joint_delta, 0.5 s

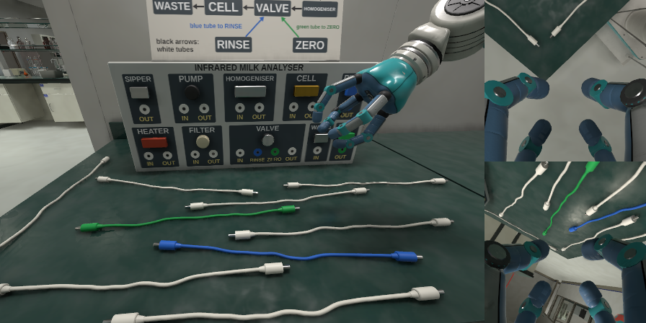R joints 66 67 -67 99 -53 53 41, 476 -177 178, 1 73 -68, -98 15 15, 40, tips 0 -27 123, 27 0 123, 0 27 123, -27 0 123. L joints 94 87 -60 125 -61 100 -26, 329 299 342, 0 0 -100, 0 -100 0, 40, tips 0 27 123, 27 0 123, 0 -27 123, -27 0 123. Torso joints 431. Base. Head -5 26. Camera 168 -7 275, 90 -7 -44, -8 -100 0

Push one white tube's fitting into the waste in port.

R492473497454496506081501t500500500i500500500m500500500r500500500 L500500500500500500500501t500500500i500500500m500500500r500500500 B500500500 E499500
